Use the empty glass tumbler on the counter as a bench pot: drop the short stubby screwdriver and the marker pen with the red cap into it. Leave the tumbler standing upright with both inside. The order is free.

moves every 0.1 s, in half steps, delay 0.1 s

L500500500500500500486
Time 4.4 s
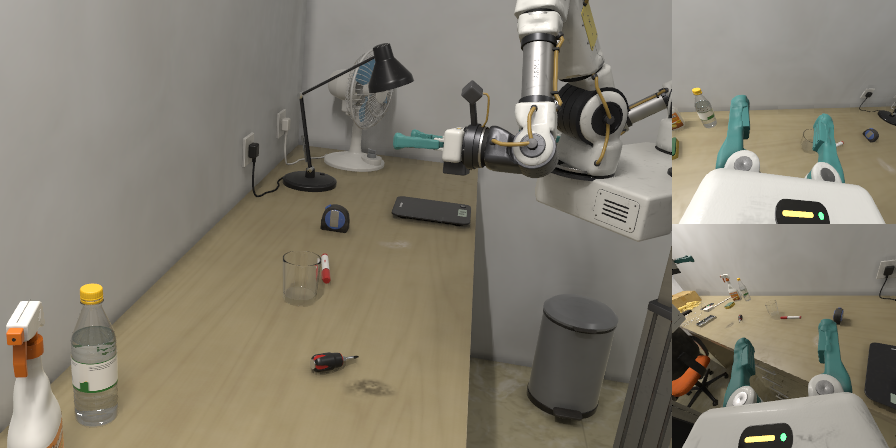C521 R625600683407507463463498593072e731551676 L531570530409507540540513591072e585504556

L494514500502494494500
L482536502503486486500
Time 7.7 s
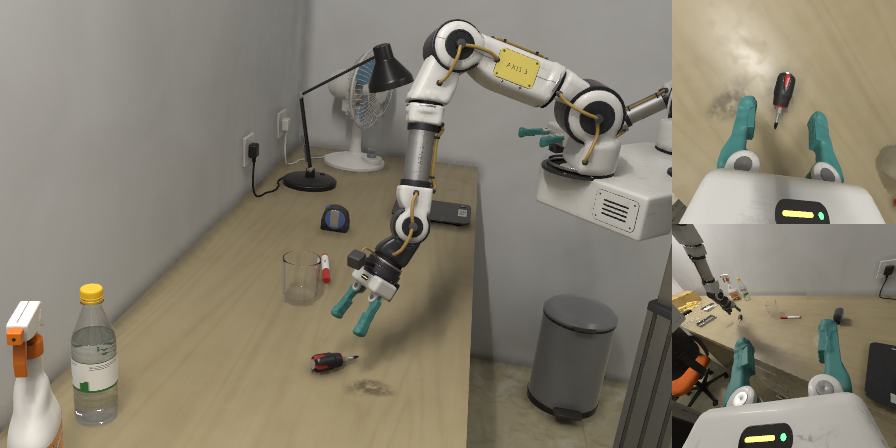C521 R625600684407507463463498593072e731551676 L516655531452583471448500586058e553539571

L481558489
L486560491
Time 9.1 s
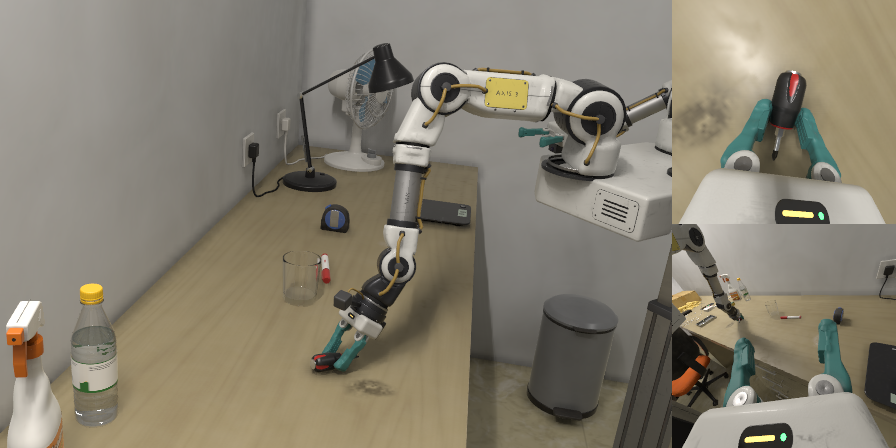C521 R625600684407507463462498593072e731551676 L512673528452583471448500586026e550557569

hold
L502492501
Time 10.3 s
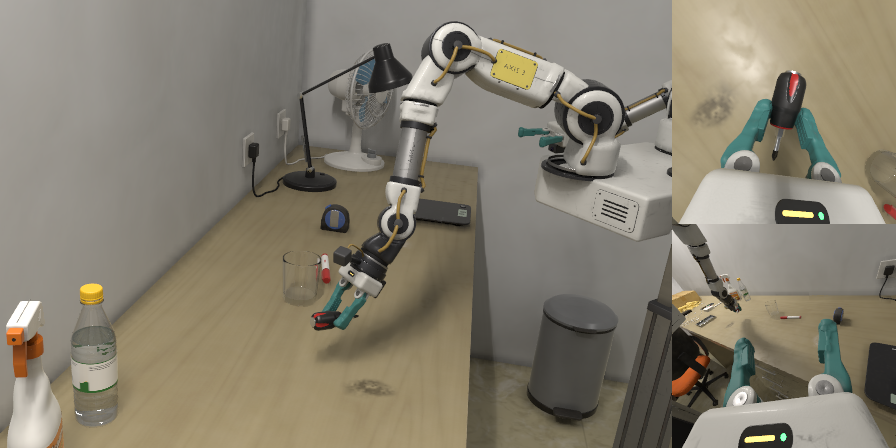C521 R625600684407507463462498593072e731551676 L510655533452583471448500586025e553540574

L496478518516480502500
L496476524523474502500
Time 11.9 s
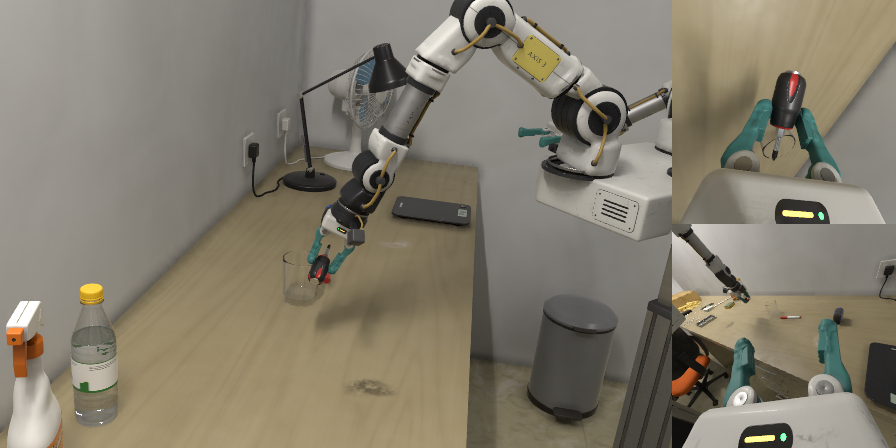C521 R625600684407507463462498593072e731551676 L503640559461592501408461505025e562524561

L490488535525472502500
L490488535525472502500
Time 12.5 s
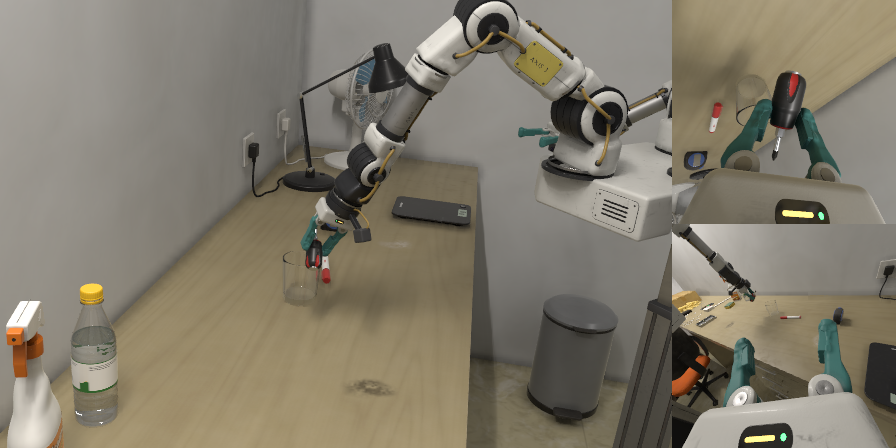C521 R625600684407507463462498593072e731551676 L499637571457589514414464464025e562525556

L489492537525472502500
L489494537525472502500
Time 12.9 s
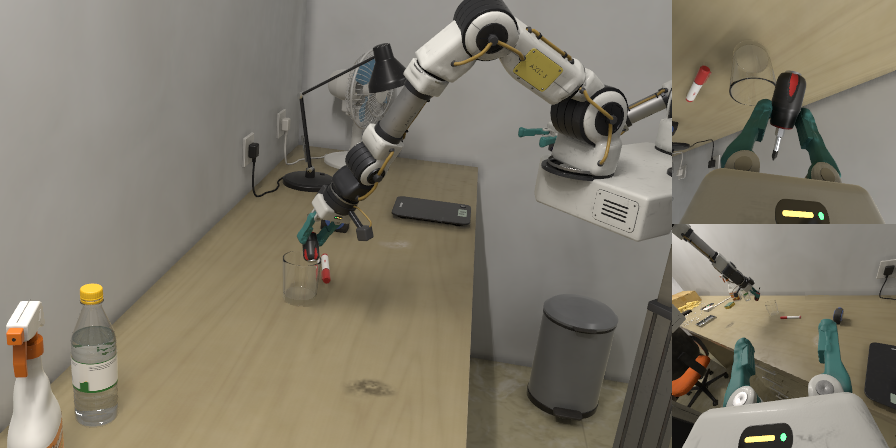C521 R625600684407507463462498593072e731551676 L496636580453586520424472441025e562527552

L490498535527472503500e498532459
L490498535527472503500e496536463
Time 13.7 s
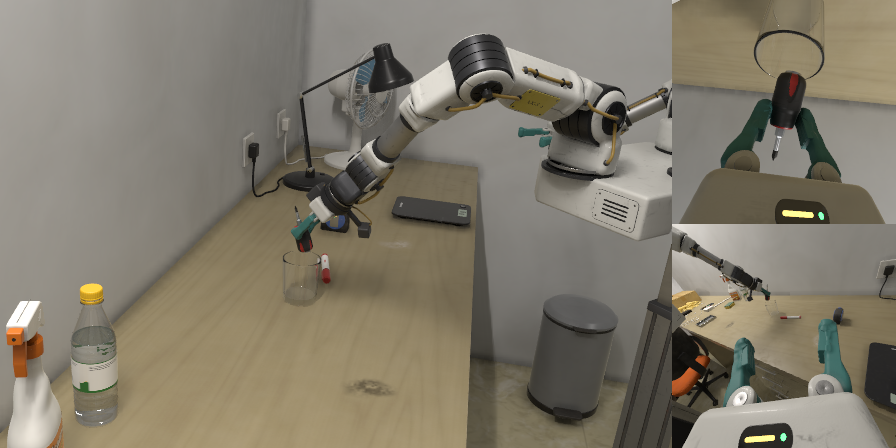C521 R625600684407507463462498593072e731551676 L492638594442577528454497411025e560542540

L501500503504498501500
hold
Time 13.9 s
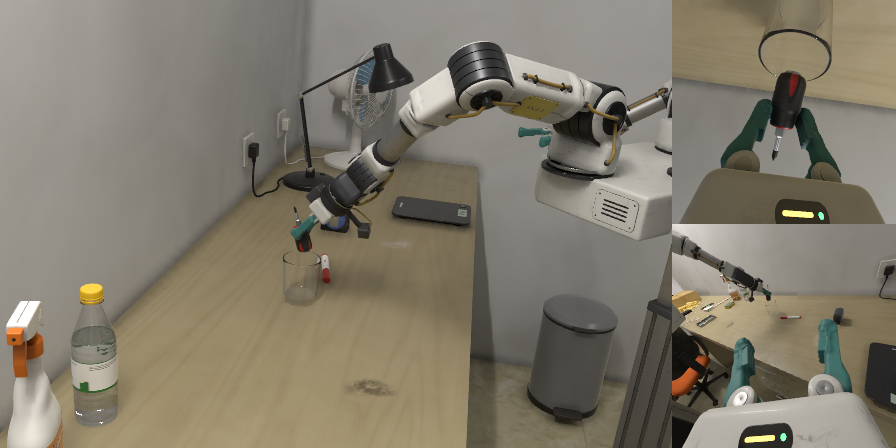C521 R625600684407507463462498593072e731551676 L491639595440575528457500410025e560545539

hold
L504514499
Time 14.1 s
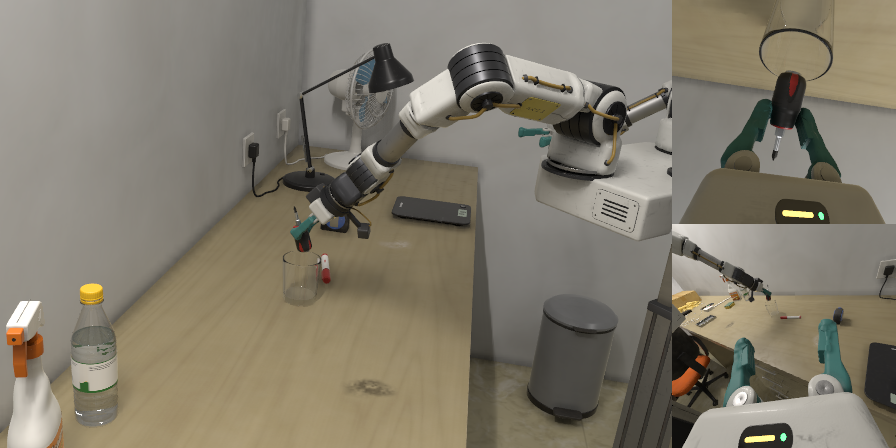C521 R625600684407507463462498593072e731551676 L491639595440575529457500410025e560546538

L505530498498500499500
L503534497
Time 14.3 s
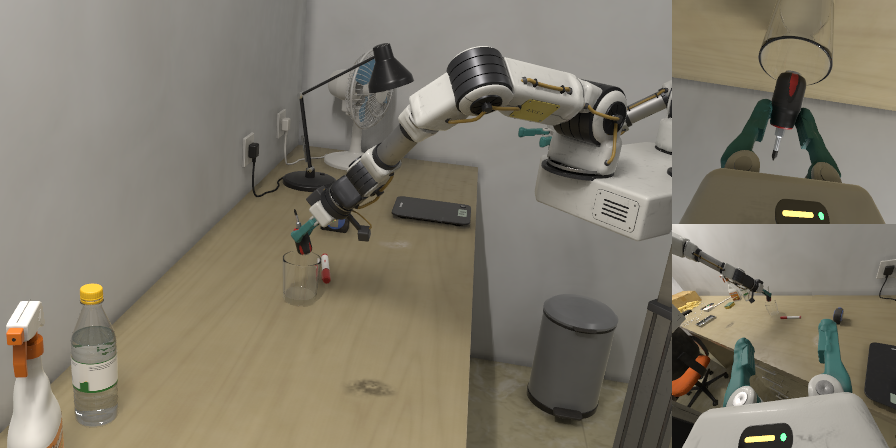C521 R625600684407507463463498593072e731551676 L492641595440575529457500410025e560547538

L503534499
L503530499
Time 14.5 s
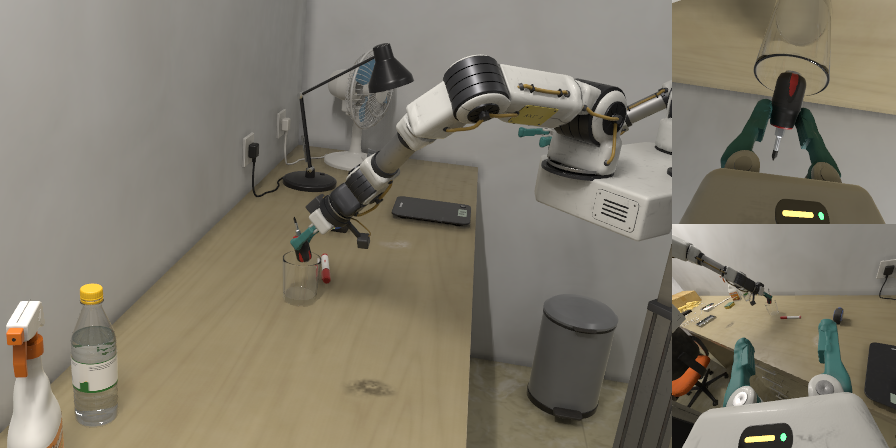C521 R625600684407507463463498593072e731551676 L492645595441575528457500410025e559550538

L503522499500500500515
L503510499500500500511
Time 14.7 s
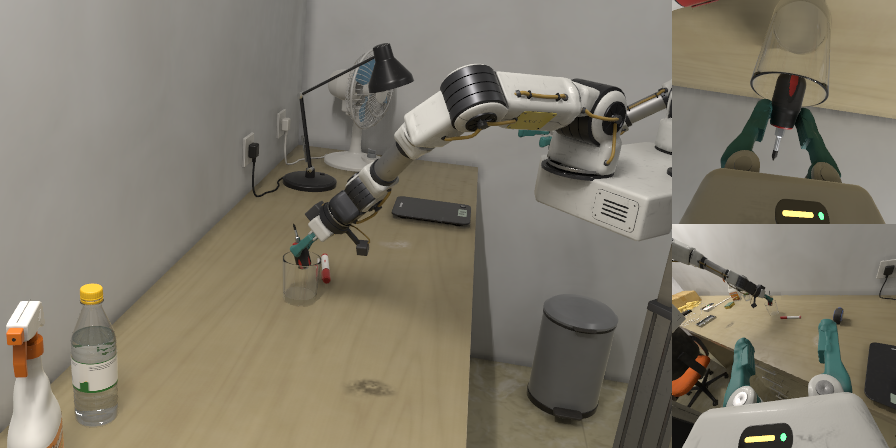C521 R625600684407507463463498593072e731551676 L492648595441575528457500410025e559554538

hold
L503498499
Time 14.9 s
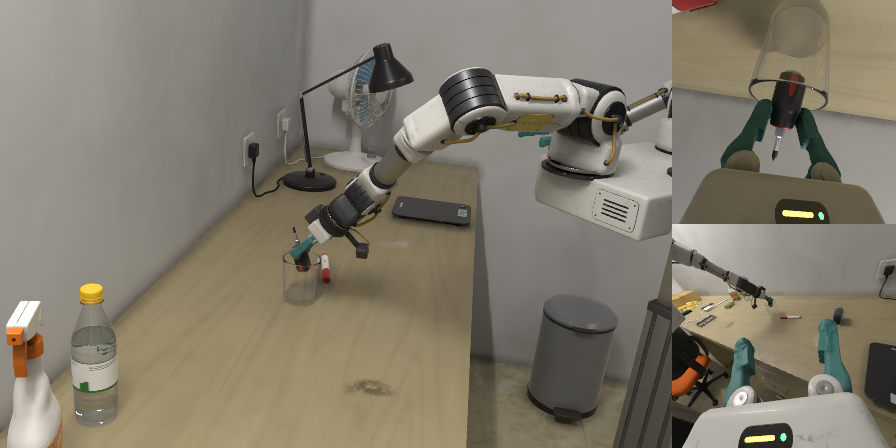C521 R625600684407507463463498593072e731551676 L492650595441575528457500410026e558555538

hold
hold
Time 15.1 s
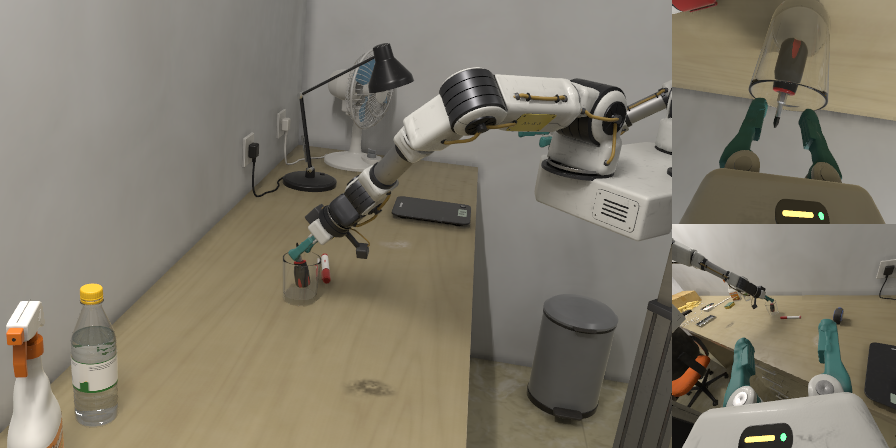C521 R625600684407507463463498593072e731551676 L492650595441575528457500410037e558555538

hold
hold
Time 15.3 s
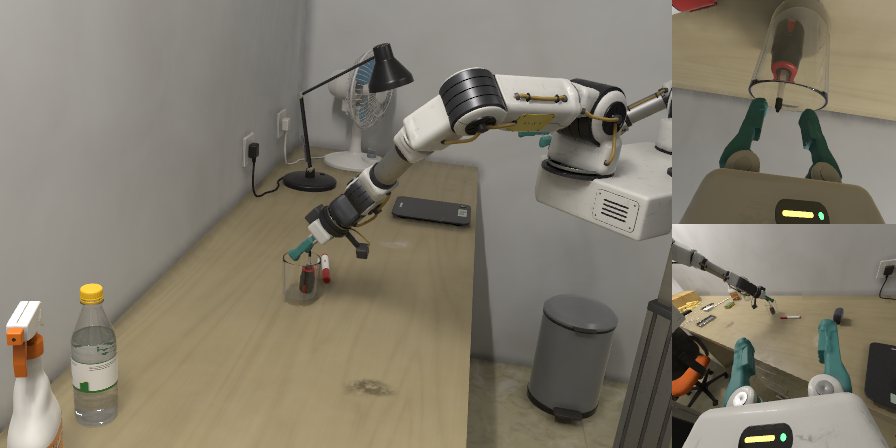C521 R625600684407507463463498593072e731551676 L492650595441575528457500410037e558555538

hold
L503464499
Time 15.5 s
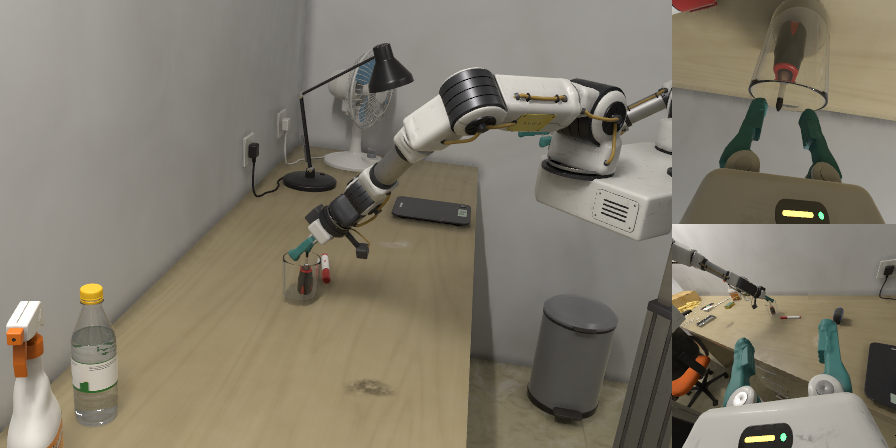C521 R625600684407507463463498593072e731551676 L492650595441575528457500410037e558555538

L504434501502498501500e511442498
L505438504506488494500e508444507
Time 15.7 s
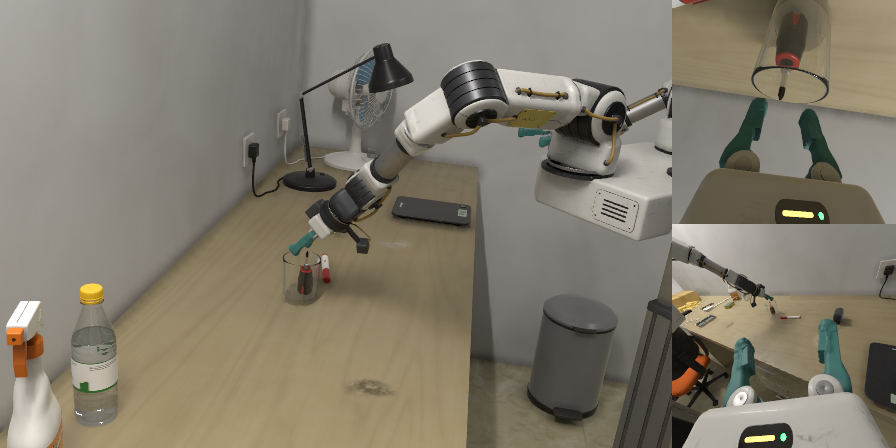C521 R625600684407507463463498593072e731551676 L492647595441575528457500410037e559552538

L506456506514478486500e503454516
L507470509515472482500e502460520
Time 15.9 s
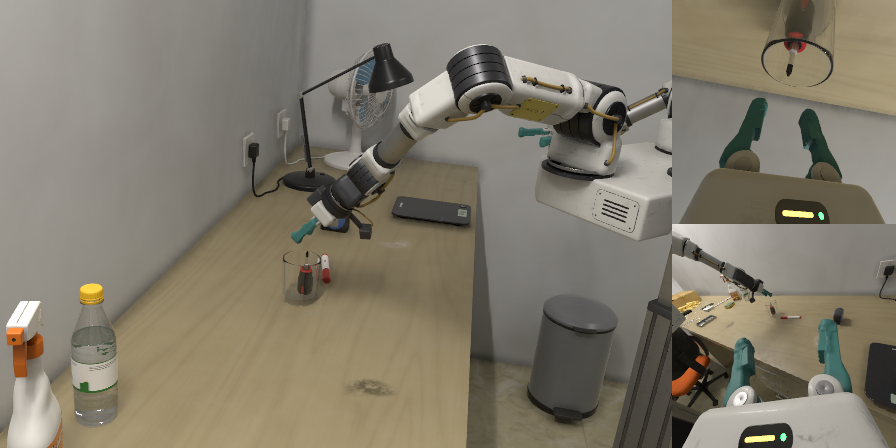C521 R625600684407507463462498593072e731551676 L492640595441576527461502408037e560546539

L509478512516472480511
L511482512517472481500
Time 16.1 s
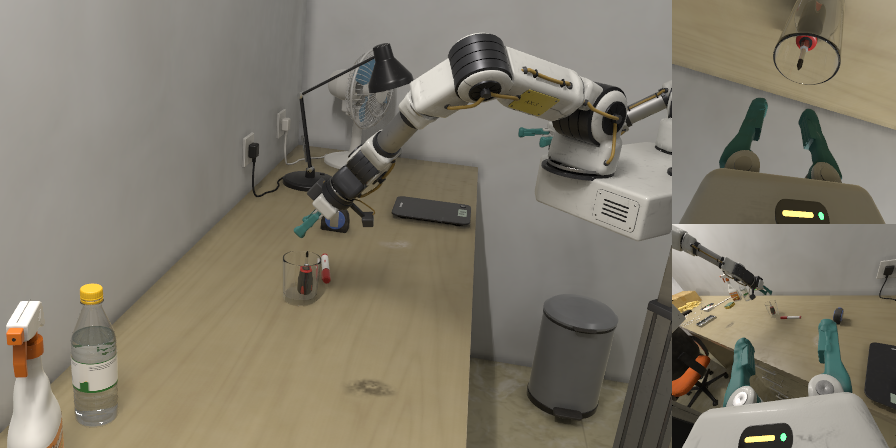C521 R625600684407507463462498593072e731551676 L493636597444579525474512404037e560542541

L512484515517472483500
L514486515515472482500
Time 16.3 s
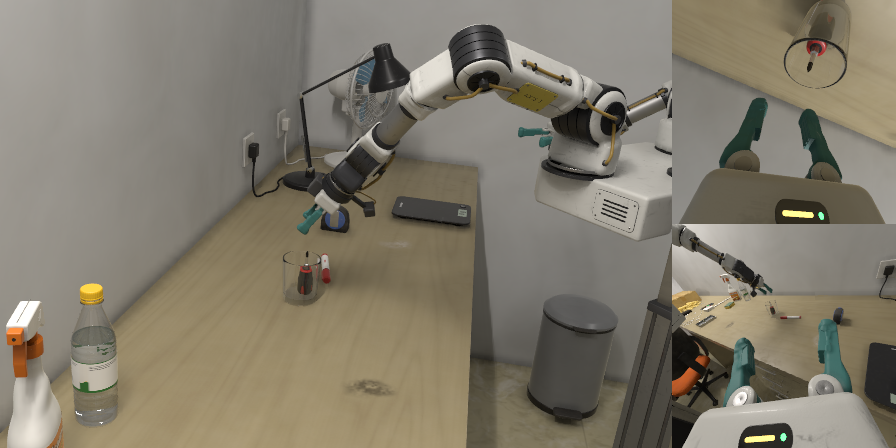C521 R625600684407507463462498593072e731551676 L494635598447581525485520403037e560539543

L514488515515472482500
L513492517517472483500e497498508
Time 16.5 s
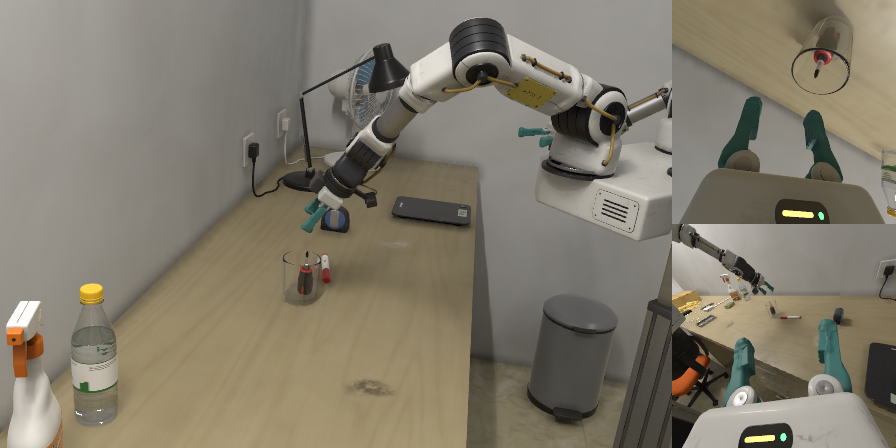C521 R625600684407507463462498593072e731551676 L495634600449583524494525403048e560537545

L514494520517472483500
L515498518517472483500
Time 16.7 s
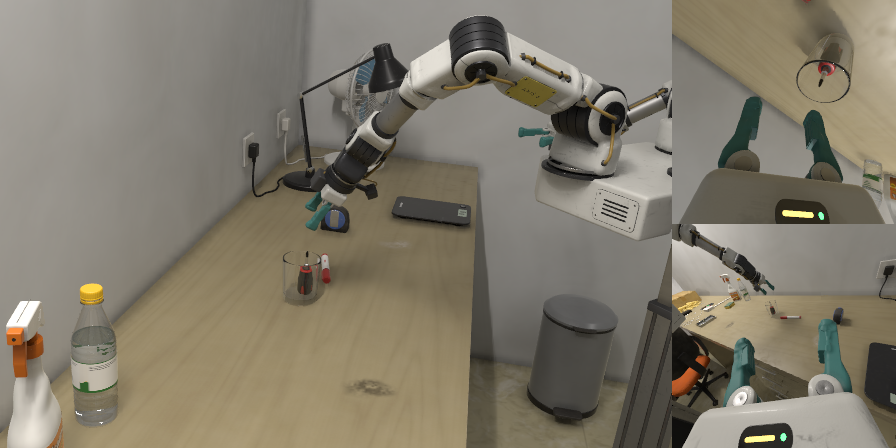C521 R625600684407507463463498593072e731551676 L496633602453585524510532406048e560536546

L515500518515472482500
L515502518515472482500
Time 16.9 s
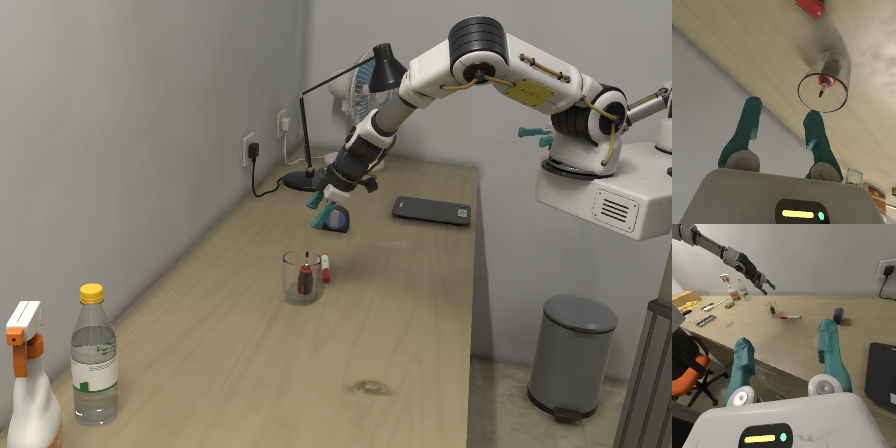C521 R625600684407507463463498593072e731551676 L498633604455586524519536409048e559536547

L514506520517472483500
L515508518517474483500
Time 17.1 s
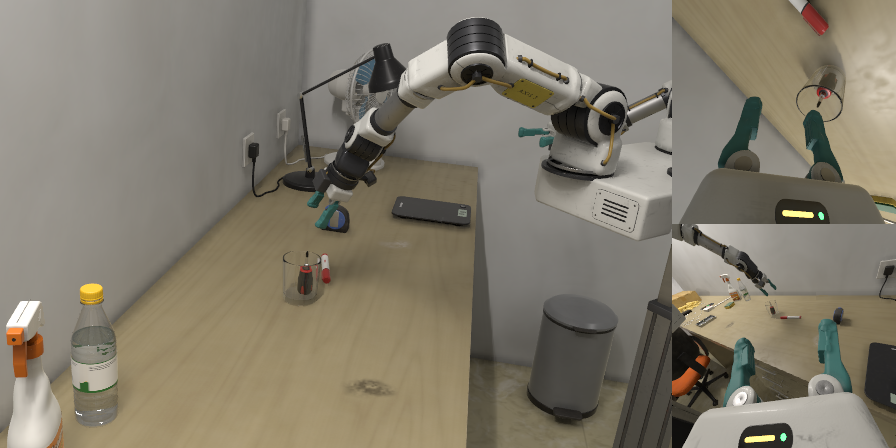C521 R625600684407507463463498593072e731551676 L499633606459588525535540415048e559537547

L513508517517474483500
L513510517517472481500
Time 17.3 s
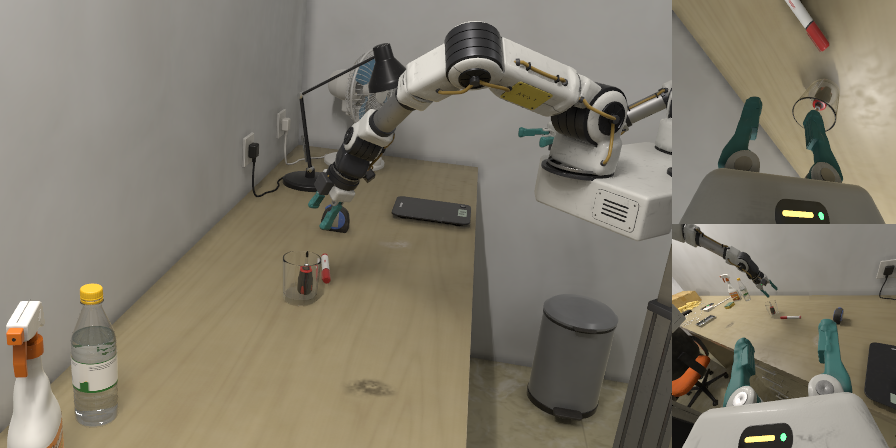C521 R625600684407507463463498593072e731551676 L501635609463589526546542422048e558538547

L514512515517472481500
L512512515517472483500
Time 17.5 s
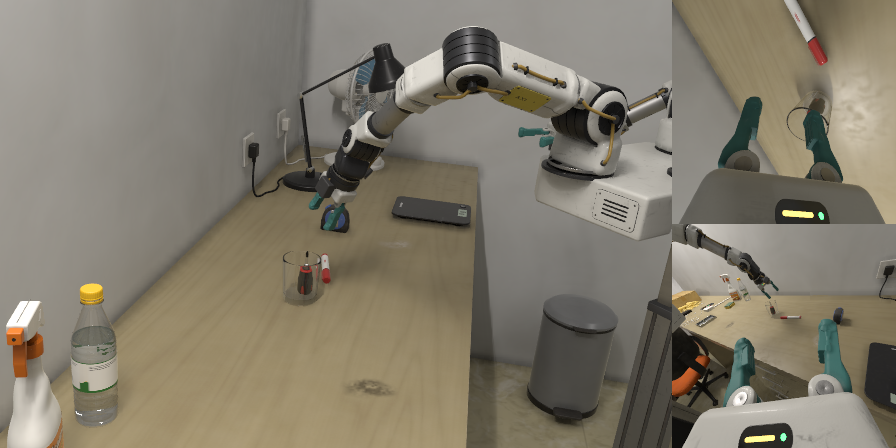C521 R625600684407507463463498593072e731551676 L502636610466590528554543428048e557540547

L512512515515472482500
L512514515515472482500
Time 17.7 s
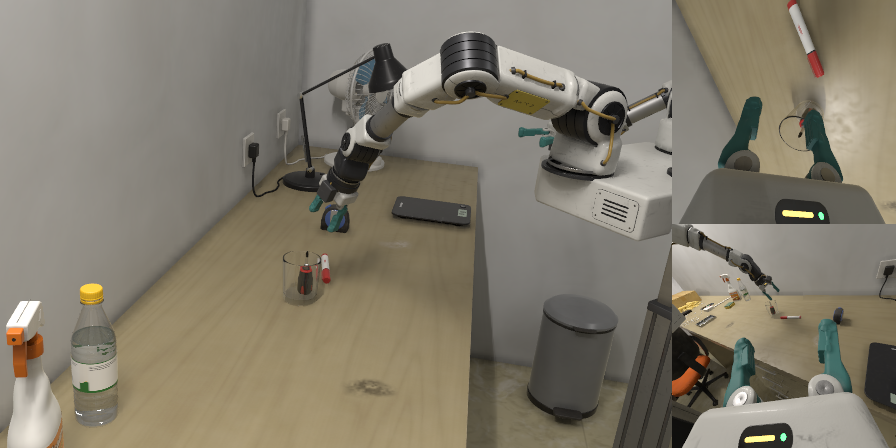C521 R625600684407507463463498593072e731551676 L503638612469590530567543440048e557542547

L512514515517472483500
L511514512517472483500
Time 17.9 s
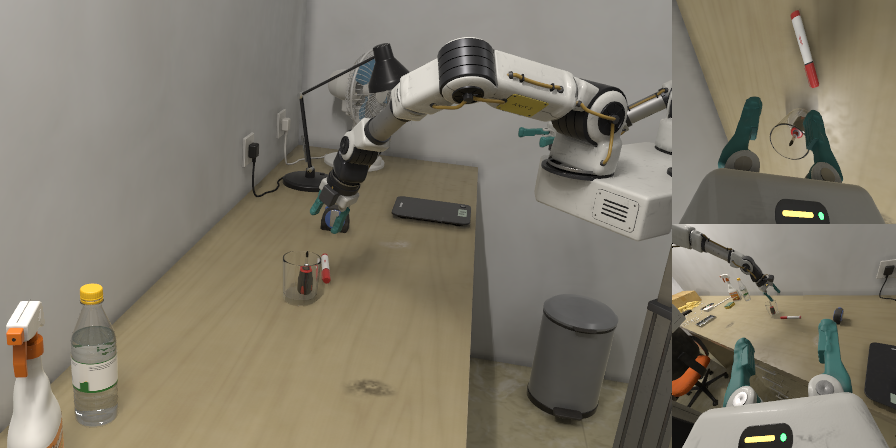C521 R625600684407507463463498593072e731551676 L504640614472590532576541450048e556545547

L509516512517472483500
L509518512517472483500
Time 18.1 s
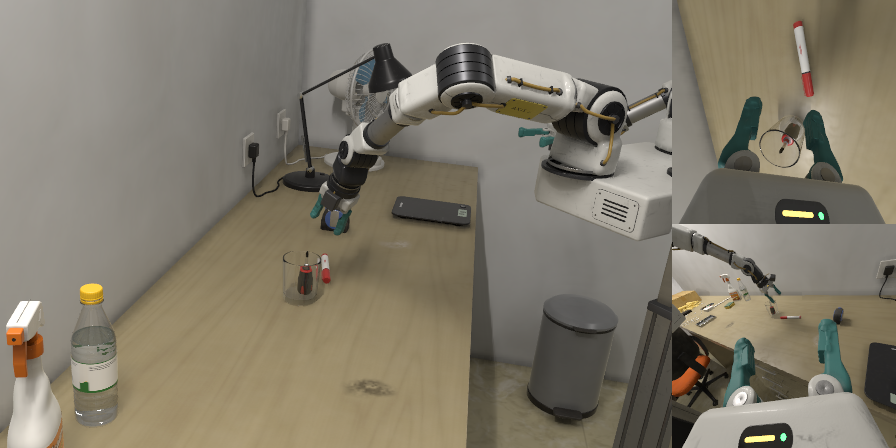C521 R625600684407507463463498593072e731551676 L505641615474590535582539458048e556547547

L509518510517472483500
L509518510517472483500
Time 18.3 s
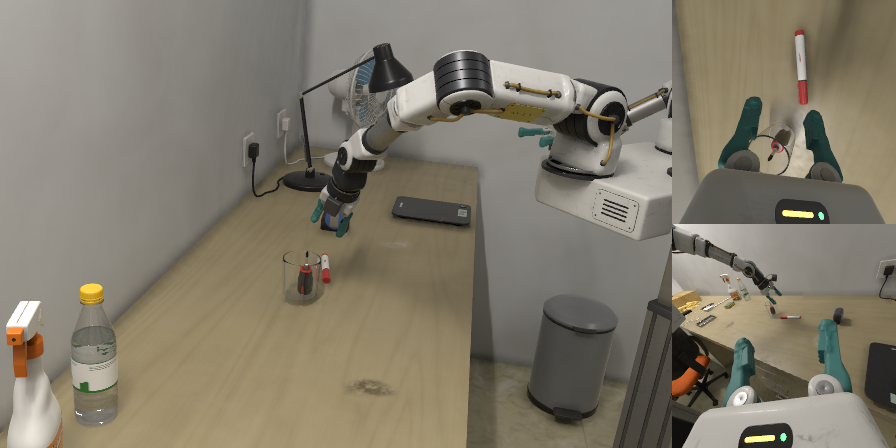C521 R625600684407507463463498593072e731551676 L506644617477589538590535473048e555549547

L507518509515472482500
L506518506515472482500
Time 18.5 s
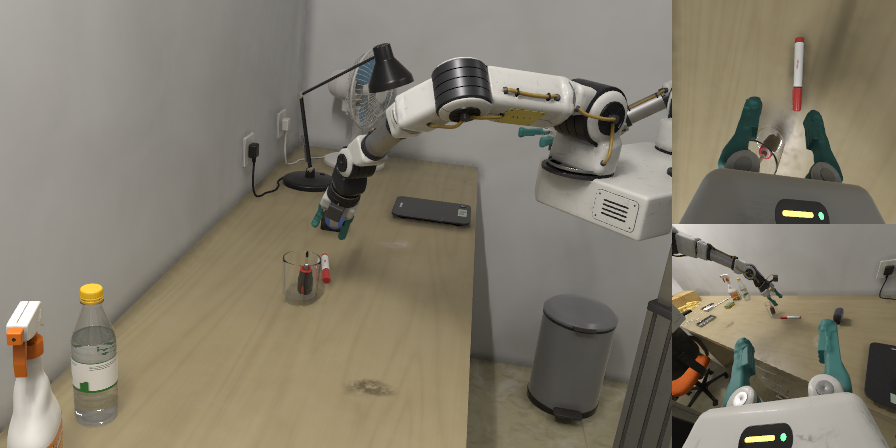C521 R625600684407507463463498593072e731551676 L507646618479589541594530485048e555552546

L506518506517472483500
L506518506517472483500
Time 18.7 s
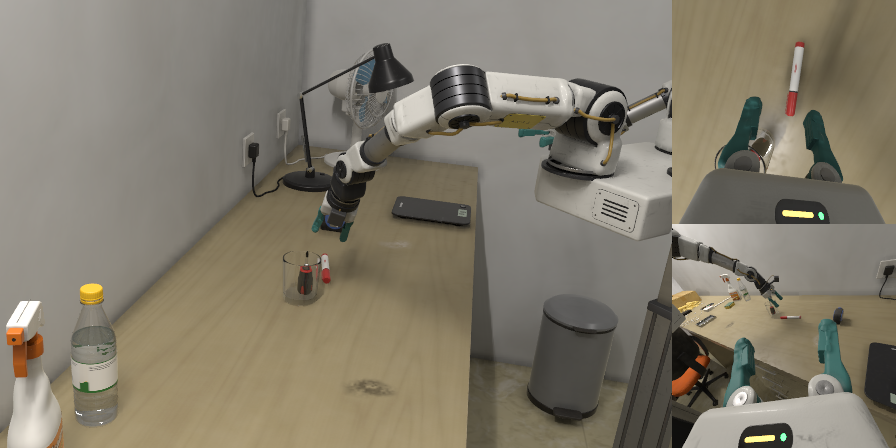C521 R625600684407507463463498593072e731551676 L507648619480588544597523497048e555555546

L505520504517472483500
L505520504517472483500
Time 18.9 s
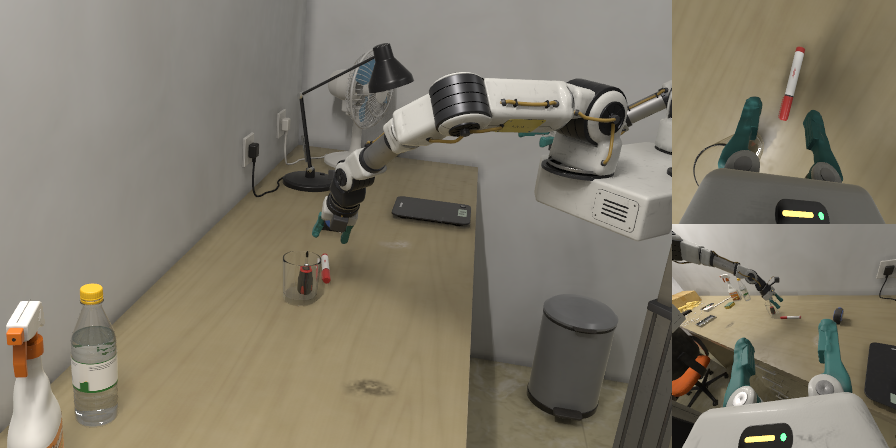C521 R625600684407507463463498593072e731551676 L507650620482586548598516509048e555558545

L503518503516474484500
L502516501514476486500
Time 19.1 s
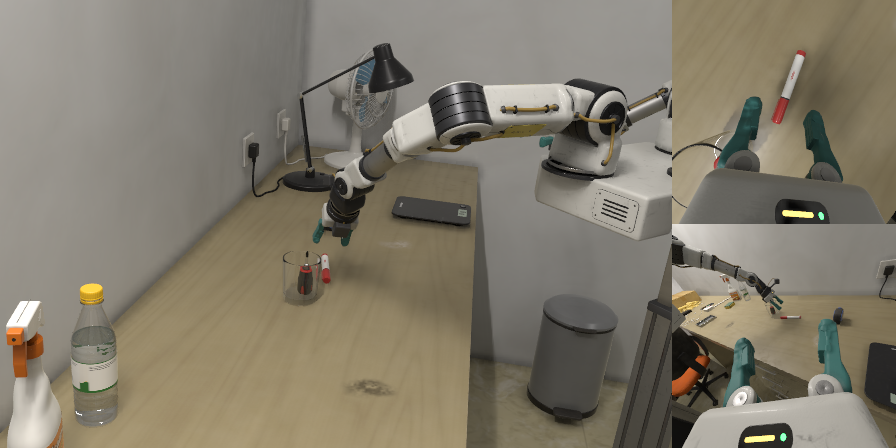C521 R625600684407507463463498593072e731551676 L508652620482584550598511517048e555561544

L502514501510480489500
L502506501506490494500
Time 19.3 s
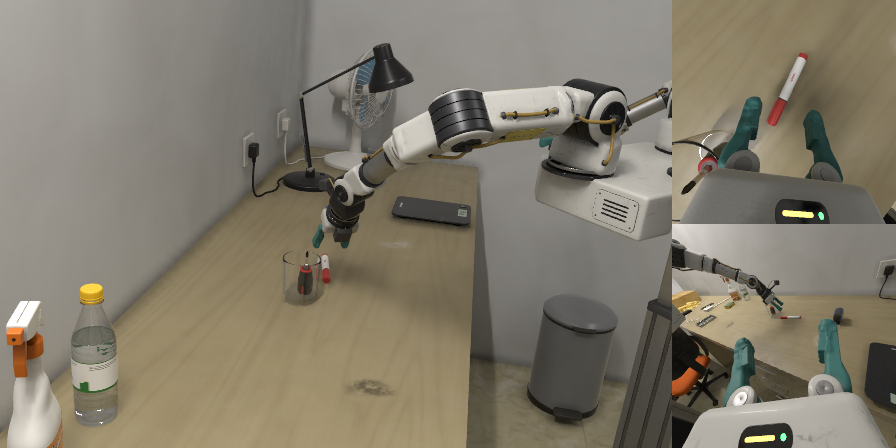C521 R625600684407507463463498593072e731551676 L508655621482582554596503529048e556564543

L503500499
hold
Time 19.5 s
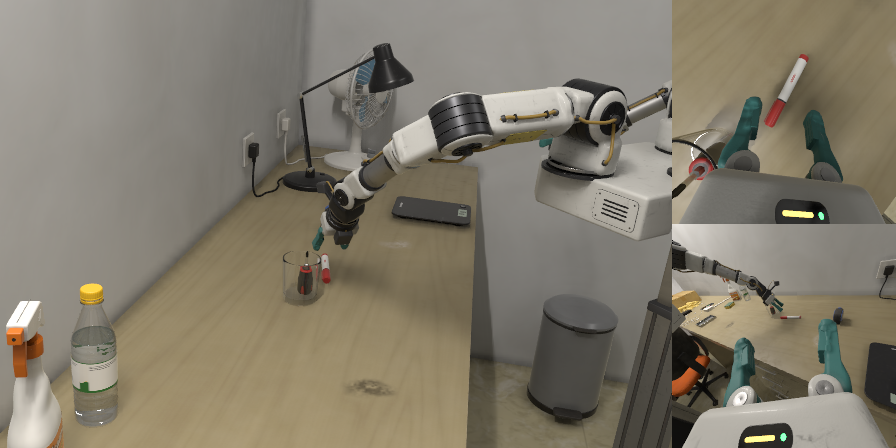C521 R625600684407507463463498593072e731551676 L508655621482582555595500531048e556566543

hold
L499524510500498500500
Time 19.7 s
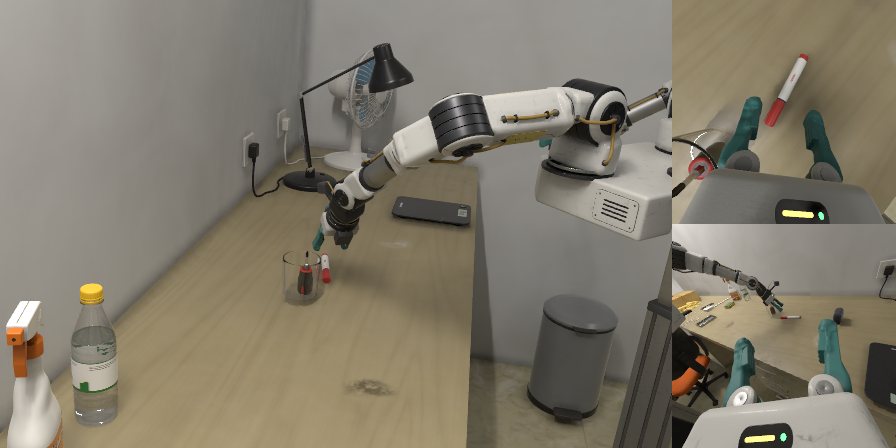C521 R625600684407507463462498593072e731551676 L508656621482582555595500531048e556566543

L495550521
L495560521
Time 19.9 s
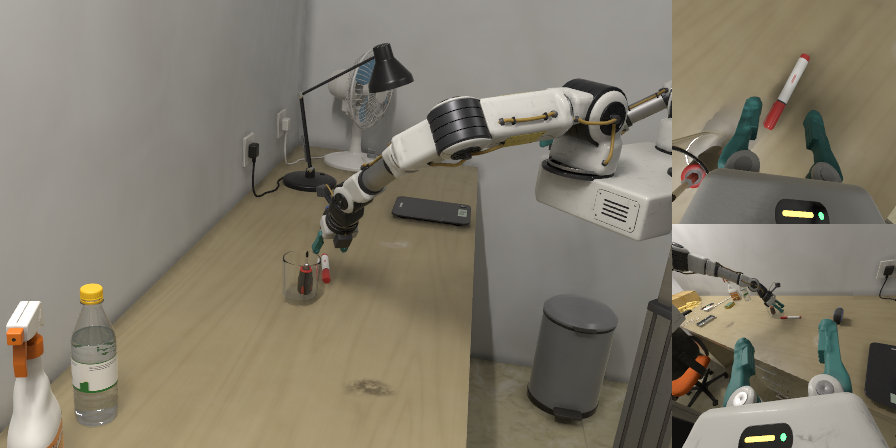C521 R625600684407507463463498593072e731551676 L507659622482582554595500532048e555567544

L497558516
L497548508
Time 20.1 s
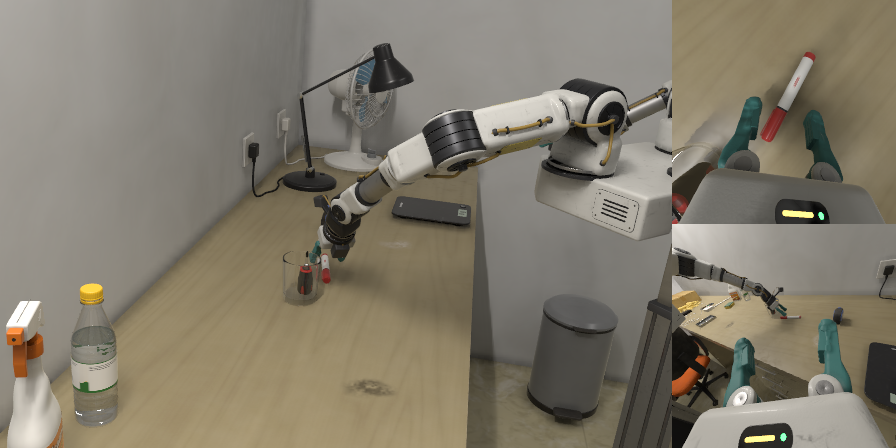C521 R625600684407507463463498593072e731551676 L507666625482582554595500532048e555574548

L499538502
L502520501
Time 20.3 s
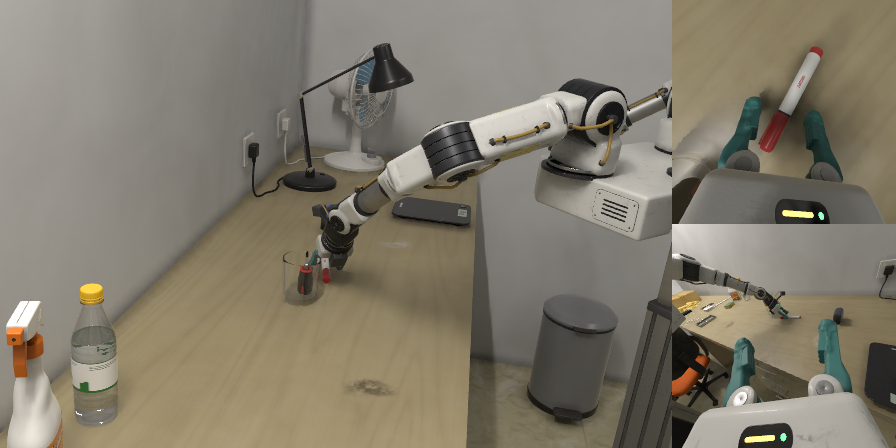C521 R625600684407507463463498593072e731551676 L506671625482582555595500532048e555579550

hold
hold
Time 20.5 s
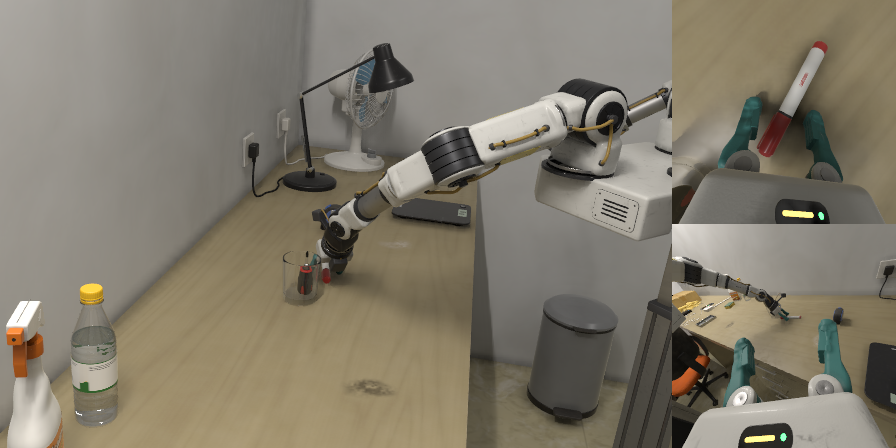C521 R625600684407507463463498593072e731551676 L506673626482582555595500532048e556582551

L501498498500500500460
L501498498500500500460
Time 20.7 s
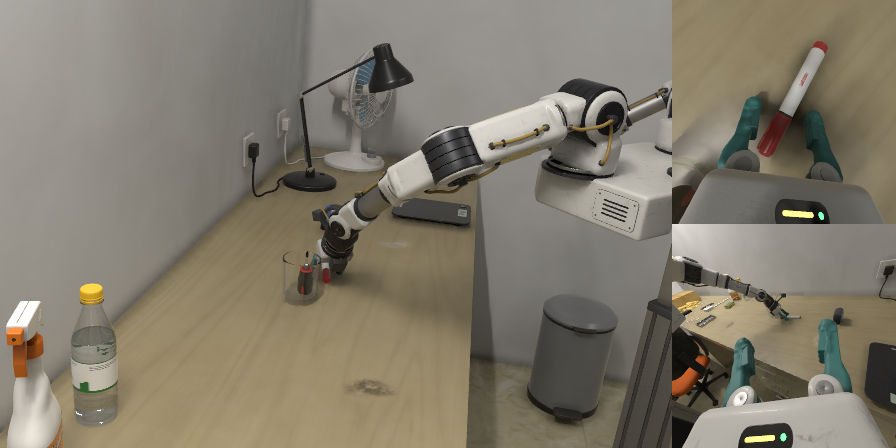C521 R625600684407507463463498593072e731551676 L506673626482582554595500532048e556581551

L501498498500500500460
hold
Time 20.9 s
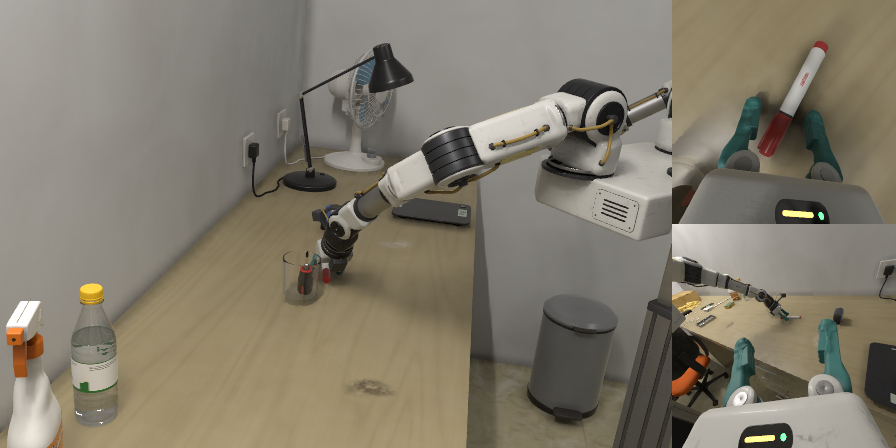C521 R625600684407507463463498593072e731551676 L506673625482582554595500532048e556582551

L502498501500500500460
L502498501500500500474
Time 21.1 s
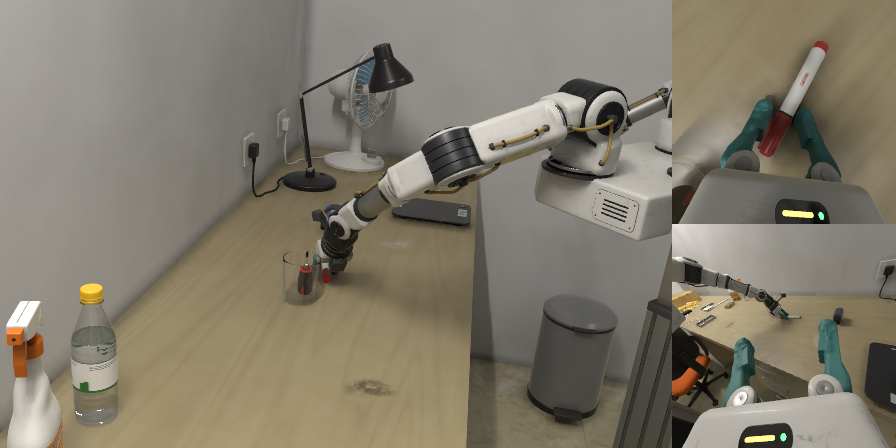C521 R625600684407507463463498593072e731551676 L506673625482582554595500532020e556582551

L501492498
L501462498
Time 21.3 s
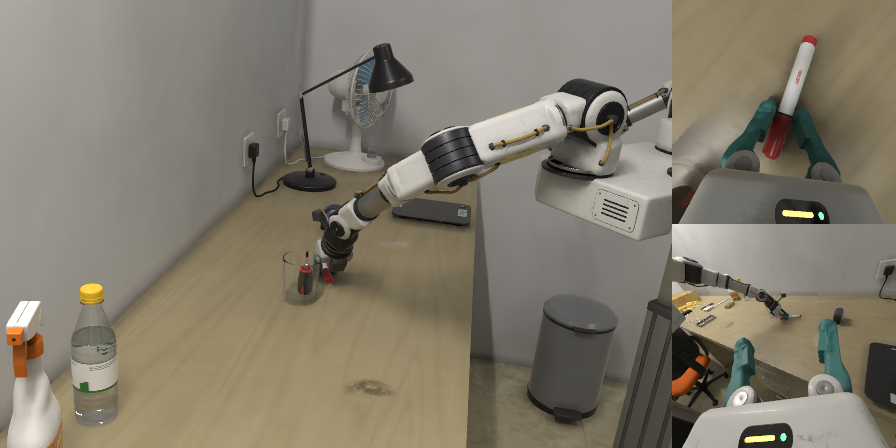C521 R625600684407507463463498593072e731551676 L506673626482582554595500532019e556582551

L503430499
L503408499
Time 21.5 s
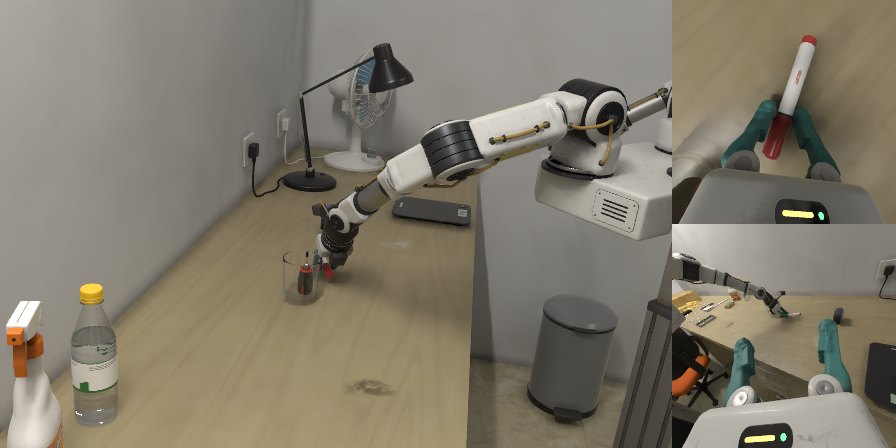C521 R625600684407507463462498593072e731551676 L506670625482582554595500532019e555579550

L502396501
L502396501
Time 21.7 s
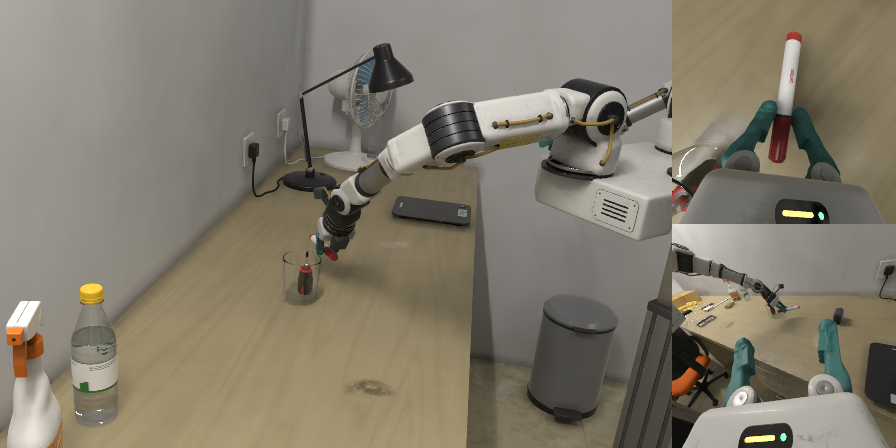C521 R625600684407507463462498593072e731551676 L506657625481582554595500532016e554570548

L502406501
L504442501
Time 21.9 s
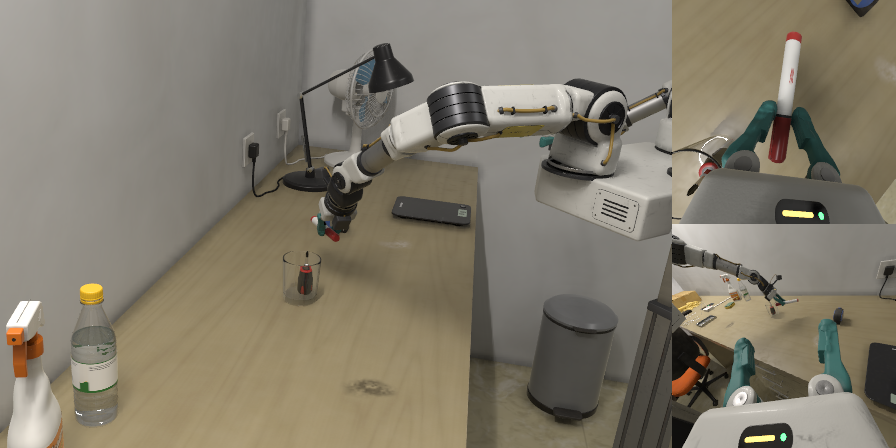C521 R625600684407507463462498593072e731551676 L506647625481582554595500532016e555562546

hold
L500496500
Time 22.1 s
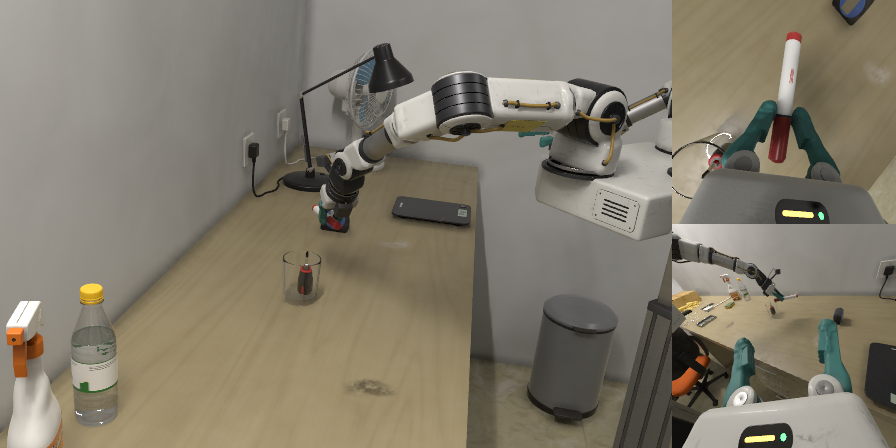C521 R625600684407507463462498593072e731551676 L507642626482582554595500532016e555557544

hold
L501496496497500501500
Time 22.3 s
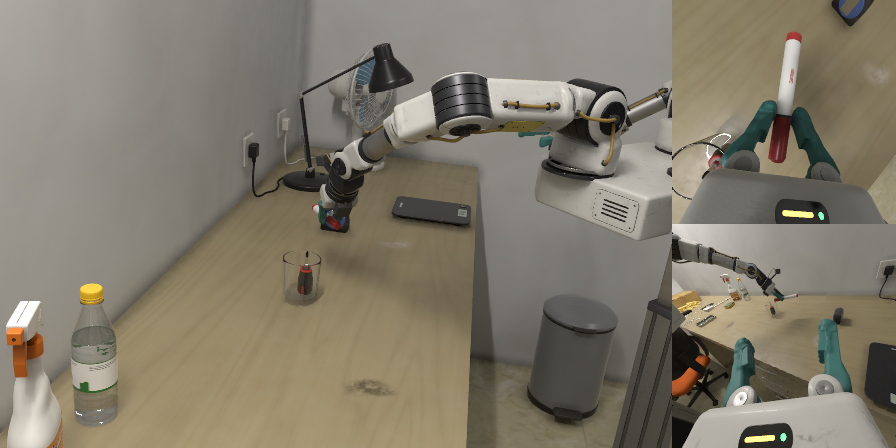C521 R625600684407507463462498593072e731551676 L506642626482582554595500532016e555557544

L499484491489506502500
L495474483478512501500
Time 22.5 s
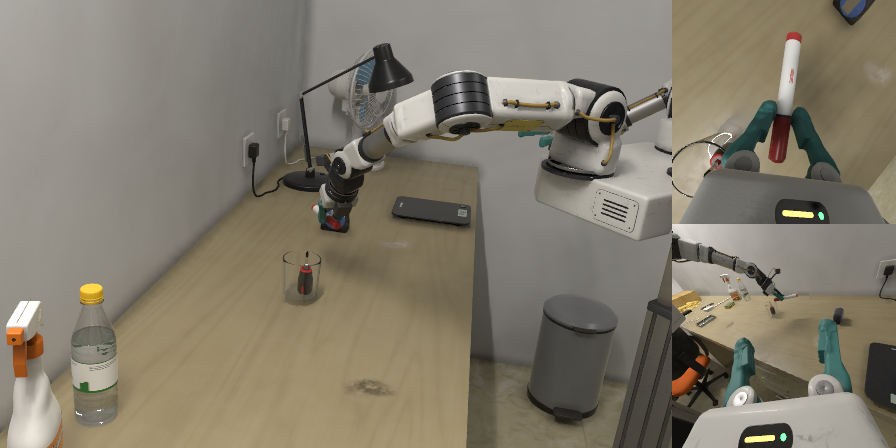C521 R625600684407507463462498593072e731551676 L506642625482583553595501531016e555557544

L492468476472514501500
L491468471468516501500
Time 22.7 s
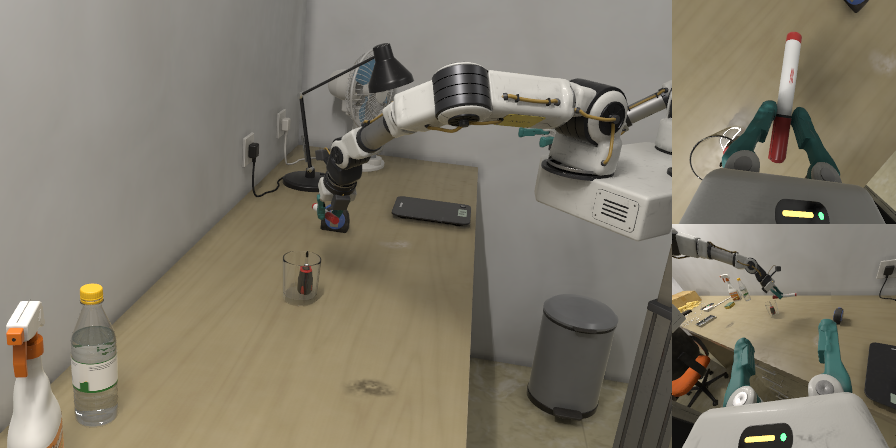C521 R625600684407507463462498593072e731551676 L505638623484587546596504526016e555554545

L490470469468516501500
L488470468468516501500
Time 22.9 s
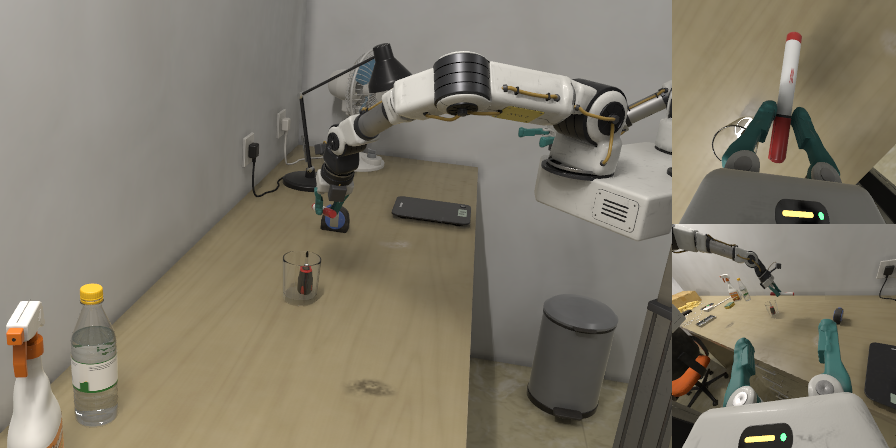C521 R625600684407507463463498593072e731551676 L504635620486592536598507520016e555550547

L487472466465518503500
L485474463465518503500
